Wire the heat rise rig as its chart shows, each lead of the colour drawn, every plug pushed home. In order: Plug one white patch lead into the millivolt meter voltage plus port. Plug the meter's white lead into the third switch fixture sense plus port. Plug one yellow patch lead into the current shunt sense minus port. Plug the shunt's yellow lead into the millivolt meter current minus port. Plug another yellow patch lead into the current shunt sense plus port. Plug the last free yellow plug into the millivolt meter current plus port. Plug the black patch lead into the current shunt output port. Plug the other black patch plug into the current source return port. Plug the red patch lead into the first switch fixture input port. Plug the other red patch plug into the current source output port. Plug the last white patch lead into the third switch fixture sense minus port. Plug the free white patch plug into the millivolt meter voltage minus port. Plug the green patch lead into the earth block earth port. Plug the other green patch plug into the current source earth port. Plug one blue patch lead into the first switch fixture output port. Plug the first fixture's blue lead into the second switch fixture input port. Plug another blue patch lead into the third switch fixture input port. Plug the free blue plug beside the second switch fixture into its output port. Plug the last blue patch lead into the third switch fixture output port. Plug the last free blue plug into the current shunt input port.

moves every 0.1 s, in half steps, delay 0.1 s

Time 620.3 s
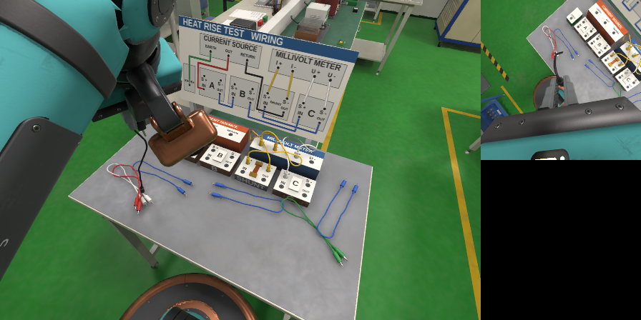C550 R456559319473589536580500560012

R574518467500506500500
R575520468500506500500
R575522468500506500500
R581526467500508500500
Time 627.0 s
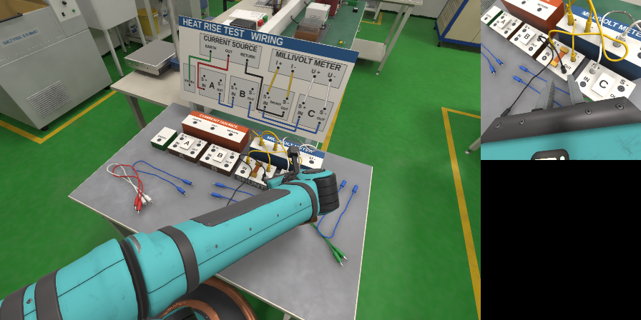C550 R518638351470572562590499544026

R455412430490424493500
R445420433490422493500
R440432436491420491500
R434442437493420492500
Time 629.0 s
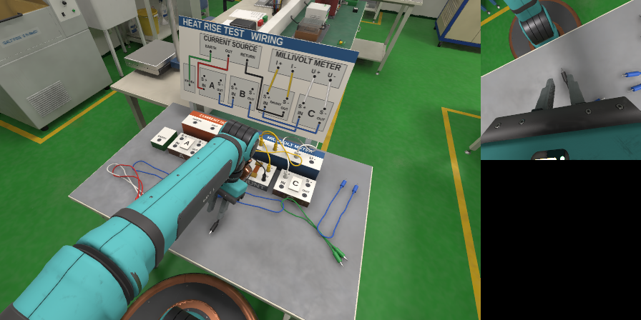C550 R477652328475590464418500557026

R502546511
R501528506
hold
hold
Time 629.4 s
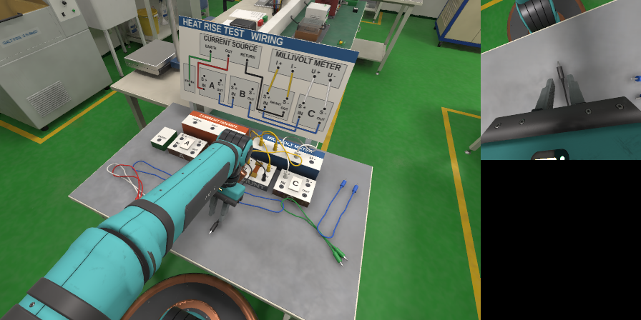C550 R477659330478590464415500552026

hold
hold
R493518490495500504500
R489534482490500507500
R485546477490500507500
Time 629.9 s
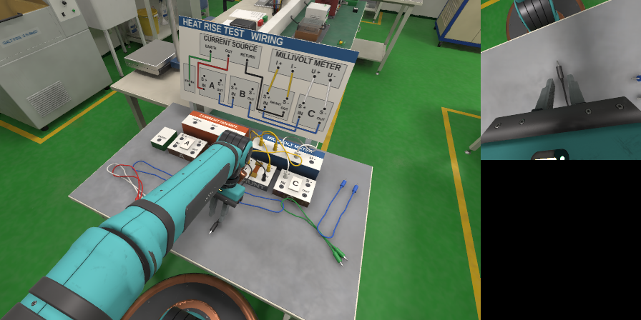C550 R476661329477590463415500552026

R487542478492500504500
R490530483
R494518488
hold
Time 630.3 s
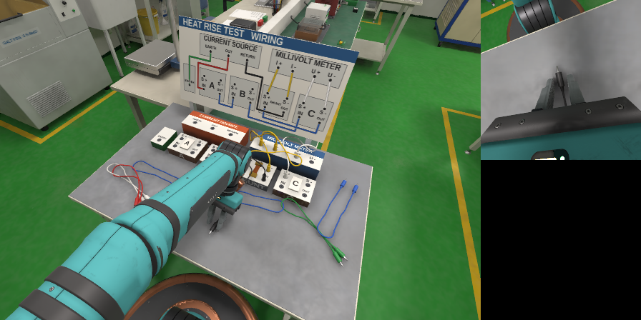C550 R475668326475588459415500552026

hold
hold
R498502499500500500474
hold
hold
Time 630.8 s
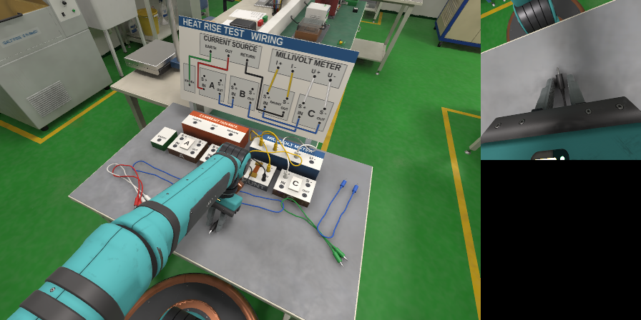C550 R474668326475588459415500553014

hold
R500492497
R500472497
R496444502508500496500
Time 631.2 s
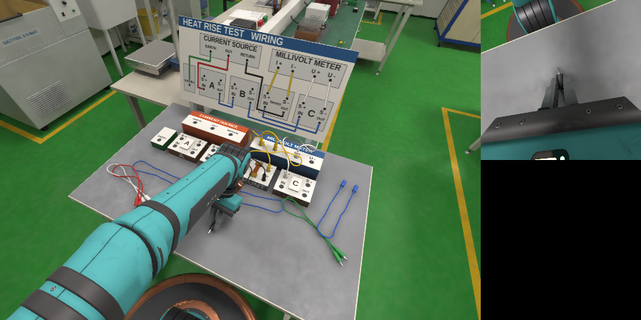C550 R474667326475588459415500552012

R493416512517502490500
R491408523526502484500
R494412532530504482500
R496434532525502486500
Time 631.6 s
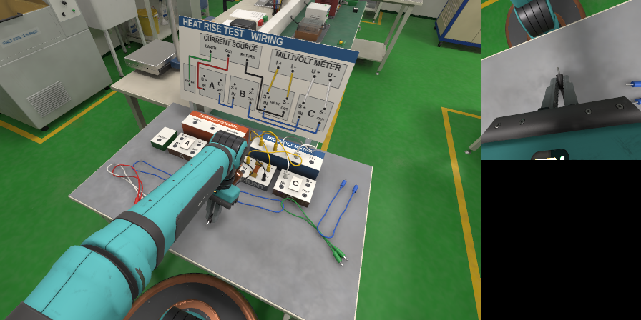C550 R473656328480592467415500553012

R499460522516502492500
hold
hold
hold
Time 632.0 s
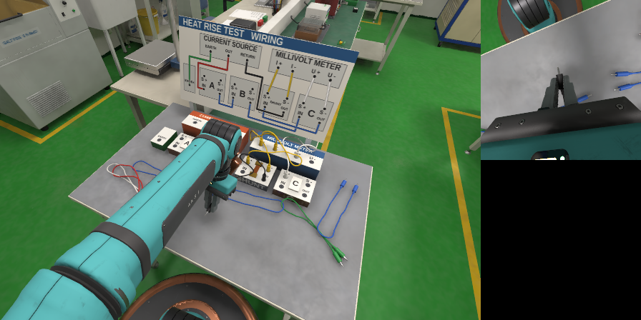C550 R473649332484596476416499554012

hold
R499472529515502489500
R502446561531504478500
R506424594548506468500
R510420611556506464500
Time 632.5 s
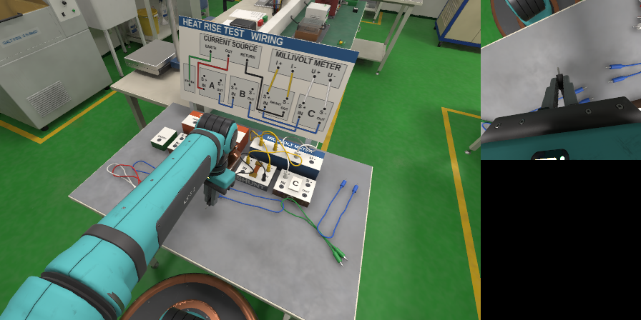C550 R474643340493599488417501555012

R513426621561508460500
R514434627563508457500
R516444631565508456500
R515452635565506456500
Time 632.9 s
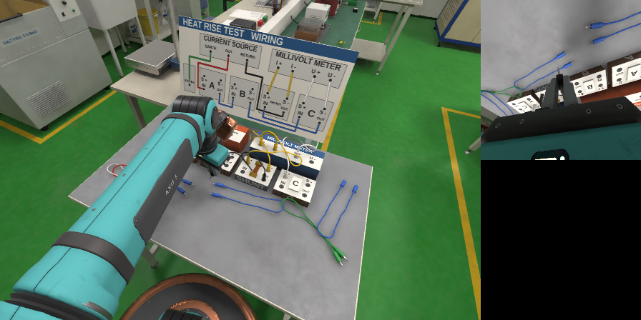C550 R476633360516597521419501559012

R517462639563506454500
R519470643563506454500
R521482644560506455500
R519494643557504455500
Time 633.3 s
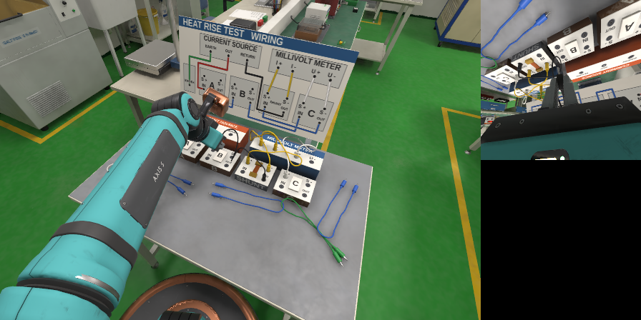C550 R480628382540578549422501563012

R520514636552504459500
R520534626547504463500
R519552610540502470500
R516562586528500478500
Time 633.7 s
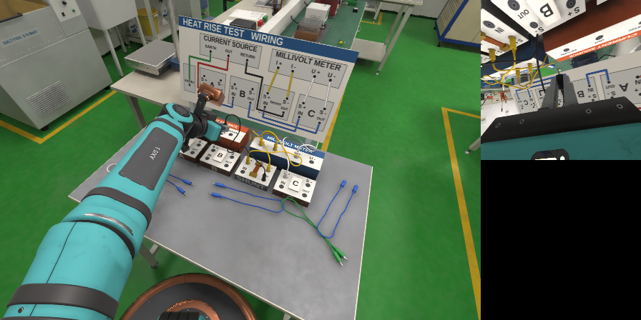C550 R484632403556553564425500566012

R512564561518498486500
R510550534
R505532516
R504514505
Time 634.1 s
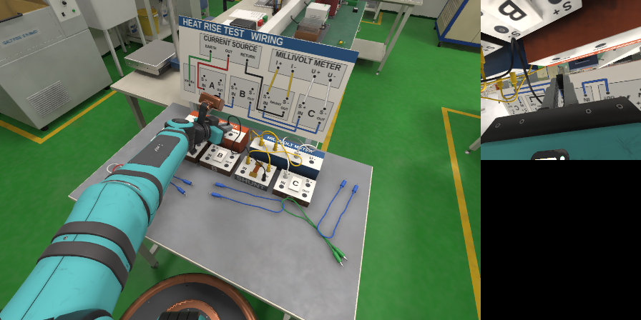C550 R486641411558544568424500565012

hold
hold
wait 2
R504504501
R509510504
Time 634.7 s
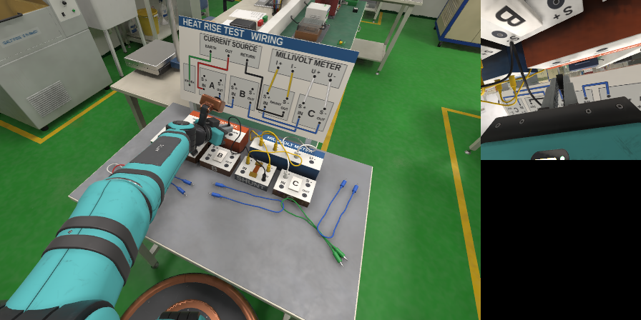C550 R486642412558544568424500565012

R509512504
R506512502
R504508498
R501508496
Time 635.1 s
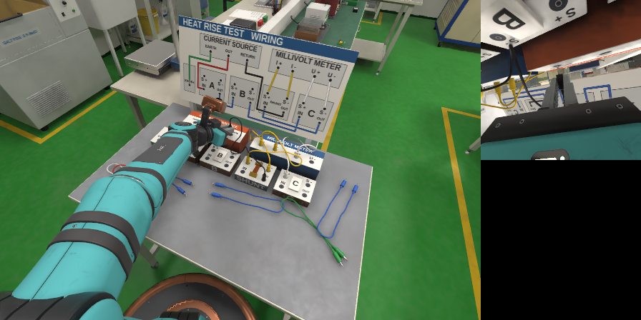C550 R487644412558544568424500565012

R501506498
R500506500
hold
R504502498
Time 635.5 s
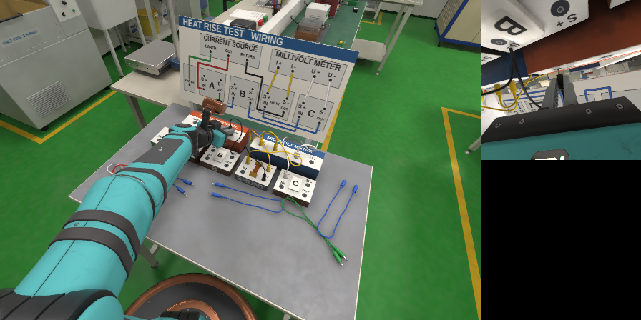C550 R487645412558544568424500565012

R502502497
R501504498
hold
R501502498
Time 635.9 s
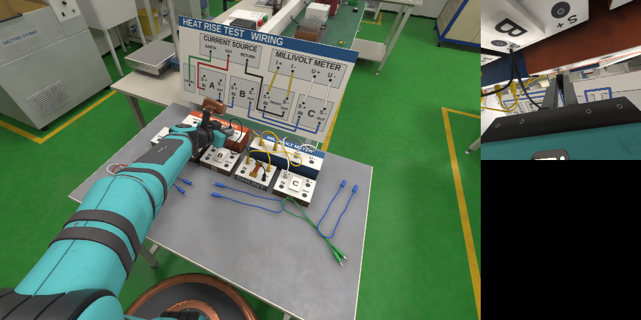C550 R487645412558544569424500565012

hold
hold
R501506498
R501514498
R501520498
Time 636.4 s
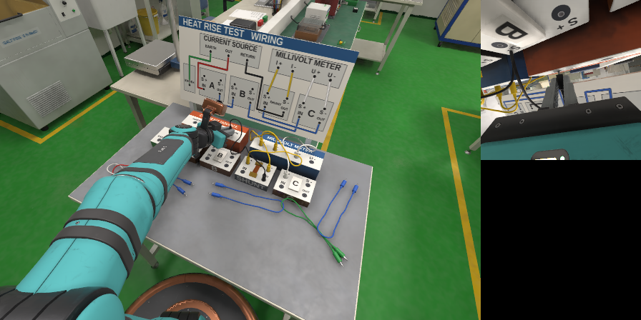C550 R487646412558543569424500565012

R501524498
hold
hold
R501506498
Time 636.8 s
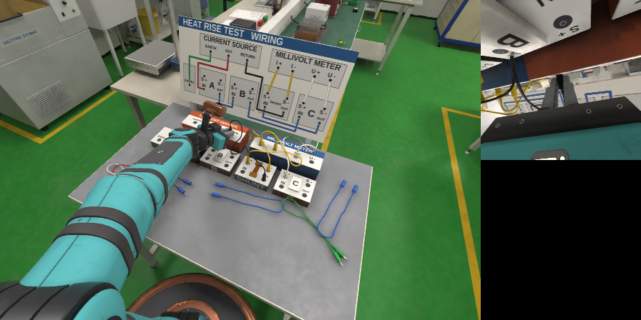C550 R487648412559542569424500565012

R503500500
hold
R501498498
hold
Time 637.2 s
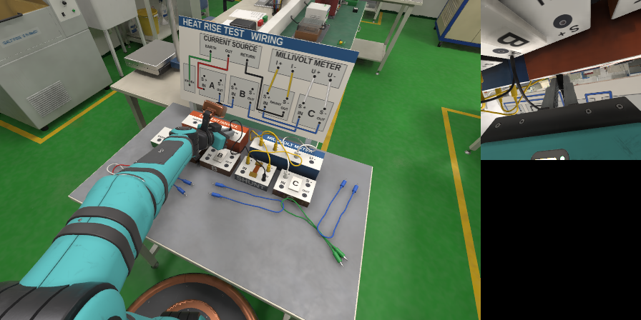C550 R487648412558544568424500565012

hold
hold
R501498498500502500515
hold
hold
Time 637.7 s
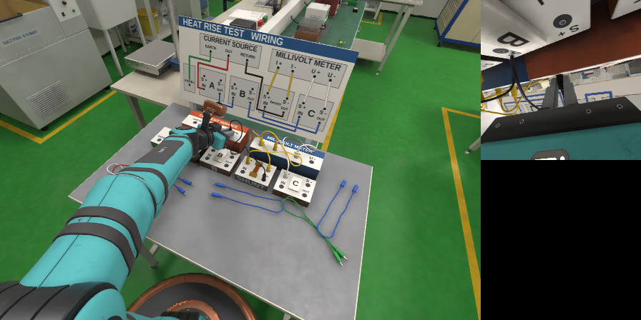C550 R487648412559544568424500565027

R500498500500500500500
R491490489
R477476471
R454454444
R430430419499498502500
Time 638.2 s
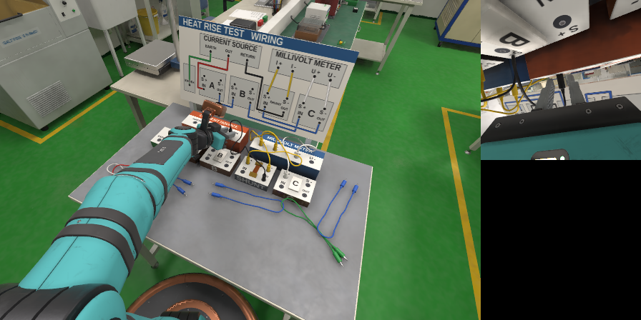C550 R486647411559544568424500565027

R418412408492494507500
R417396407482484514500
R414402407469476522500
R407420400463468527500
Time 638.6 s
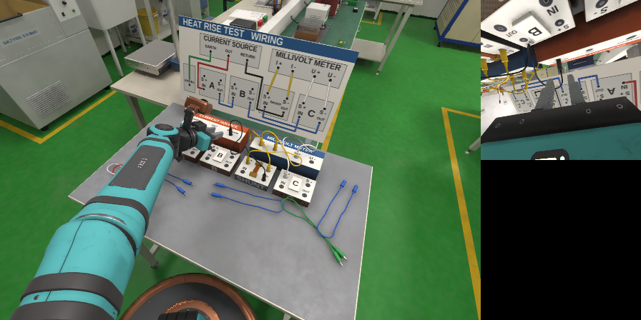C550 R473632396554550568422500562027

R394450391456464530500
R387476383452462529500
R385502383448460527500
R384524388447458525500
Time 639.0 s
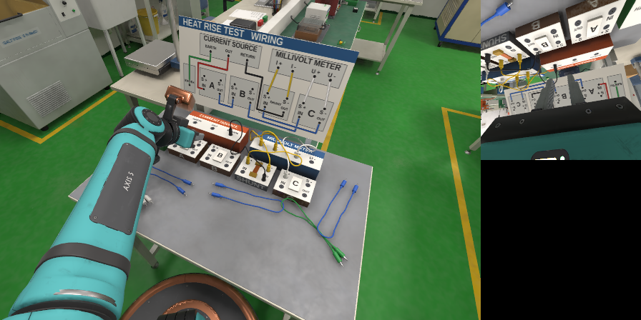C550 R457624379533572561412501547027

R384540391443458523500
R386552392442460522500
R387562393440460518500
R392570394441460514500
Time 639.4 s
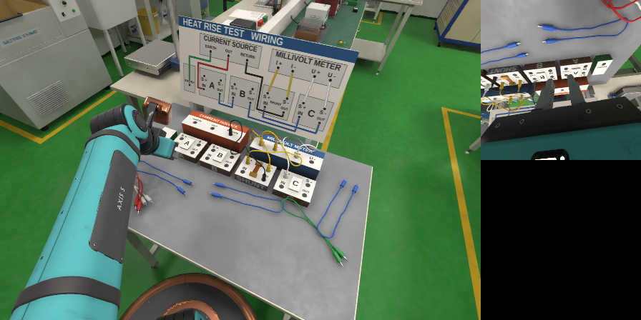C550 R438631362512590542403501526027

R393578395443462510500
R397590397444464506500
R408596408452470505500
R429596428463476503500
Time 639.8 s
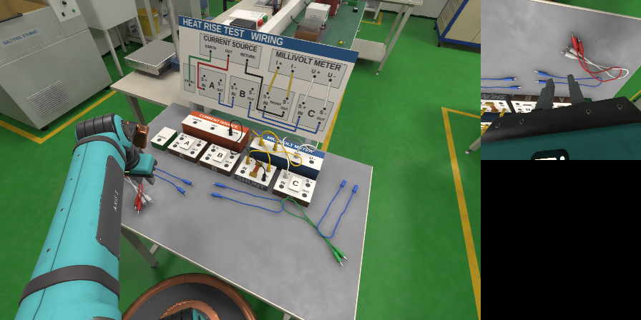C550 R421644346502599514400501505027

R452586450476486502500
R473568473
R488548486
R495528494
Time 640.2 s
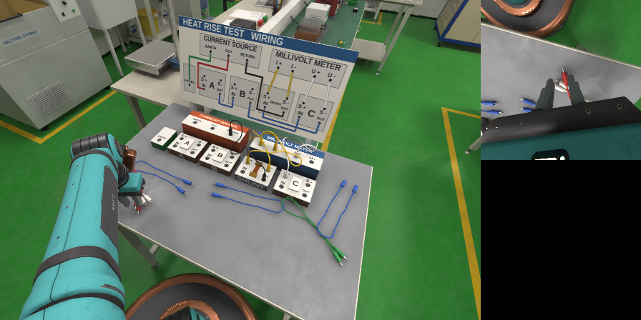C550 R414657338500600501400500496027

R497514498
R498506499
hold
hold
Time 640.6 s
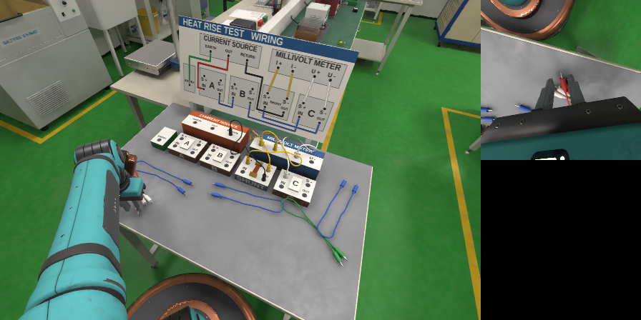C550 R413660338500600500400500496027

hold
R500518497500498500493
R500538497
R498548496
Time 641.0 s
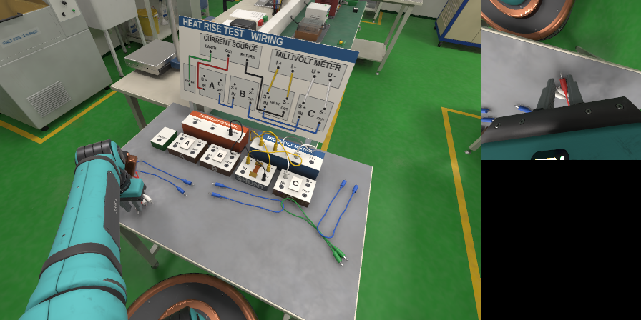C550 R413662338500600500400500496020

R498544496
R500530497
R500518497
R501508498
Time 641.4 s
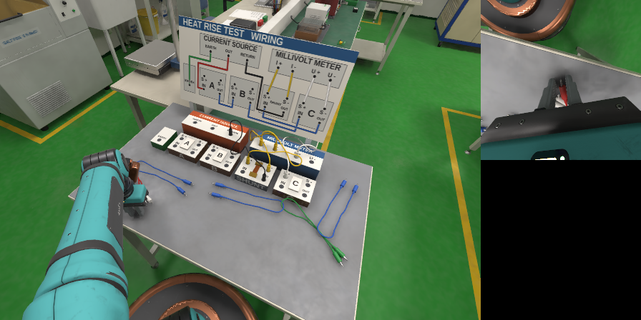C550 R413669337500600500400500496020

hold
hold
hold
R498498499500500500481
hold
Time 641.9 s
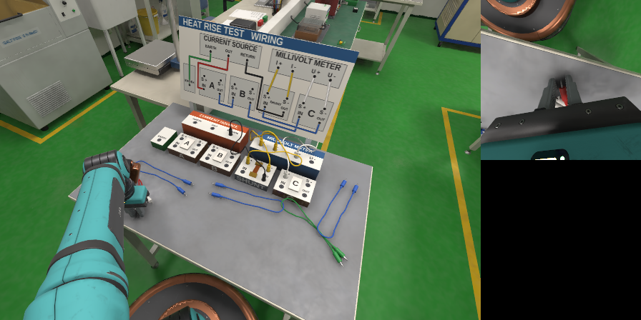C550 R413669337500600500400500496016

hold
hold
R501498496
R505498489500496500500
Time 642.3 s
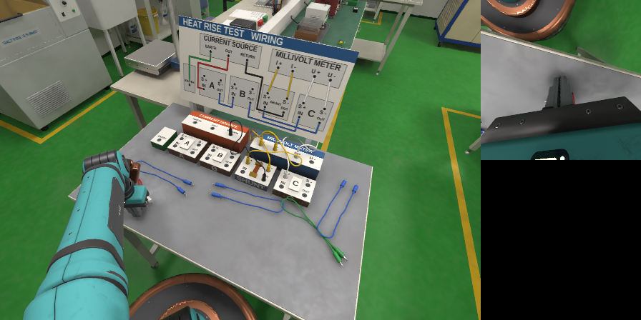C550 R413669337500600500400500496002

R511496478500492500500
R516494465500484500500
R521496454500480500500
R521498454500480500500
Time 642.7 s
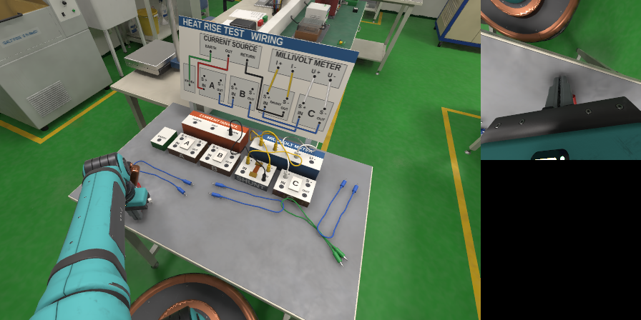C550 R415669333500600500401500489002

R518500461500484500500
R510498475
hold
hold
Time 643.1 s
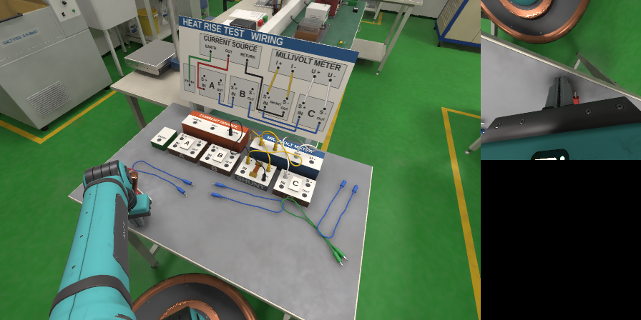C550 R417669328500600500402500482002

R501500498
hold
hold
R498498499500500500524
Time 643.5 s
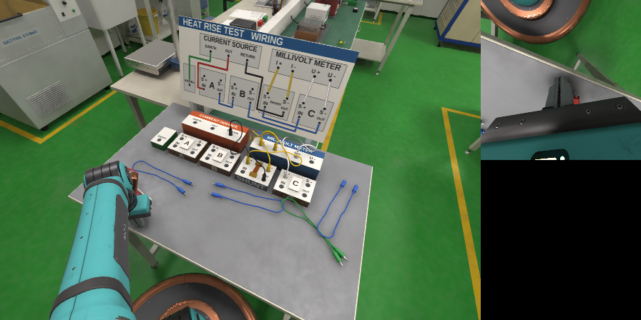C550 R418669328500600500402500482002

hold
hold
hold
hold
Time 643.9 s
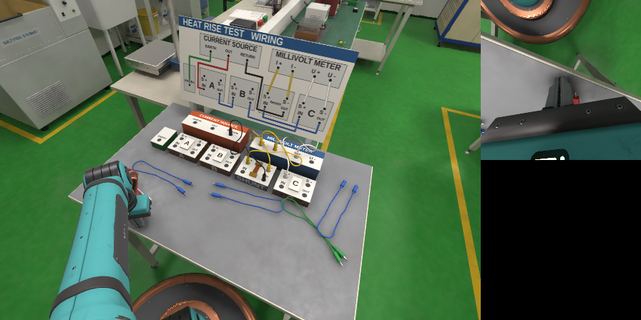C550 R417669328500600500402500482008

hold
hold
R500484497
R499468502498500499500
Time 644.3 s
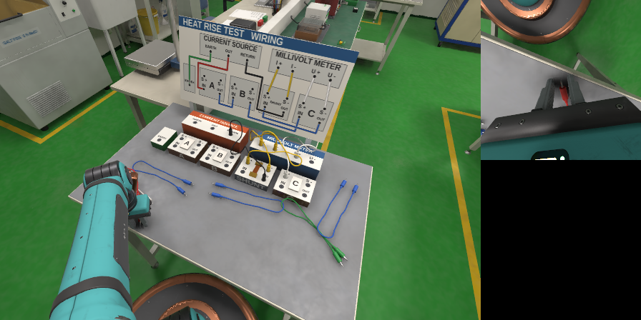C550 R417669328500600500402500482026

R495450516481500496500
R492440539457500491500
R489452556439500488500
R487472565431500486500
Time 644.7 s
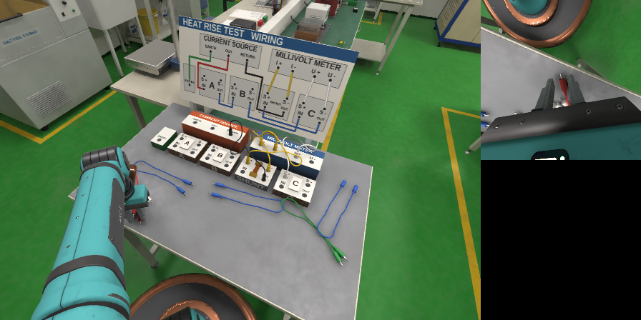C550 R417660333503599483402500482026

R491490553443500490500
R494496532463500493500
hold
R500496500
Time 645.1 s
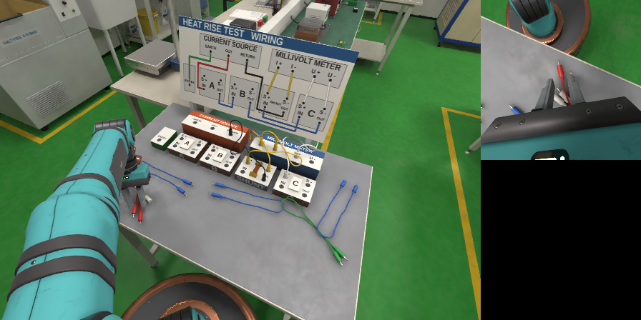C550 R415659339507591459402500482026

hold
hold
hold
R501500498500500500491
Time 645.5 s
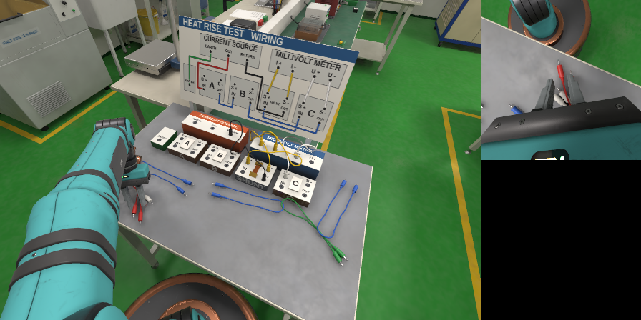C550 R415659340508591458402500482026

R501508491
R503520482
R504526481
R503530485
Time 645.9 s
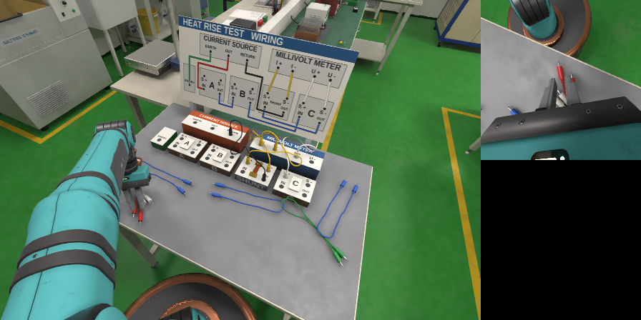C550 R416662338508591458402500482017

R503532485
R503532485
R503526485
R504520488
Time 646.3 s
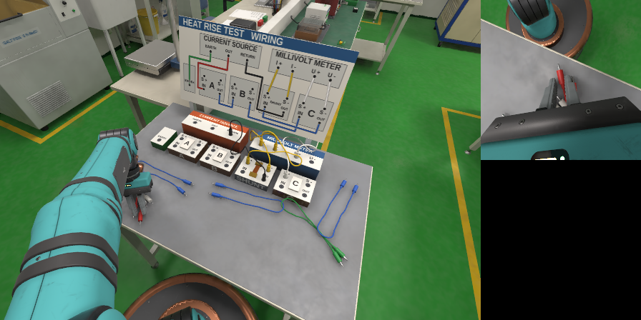C550 R416666336508591458402500482016

hold
hold
hold
hold
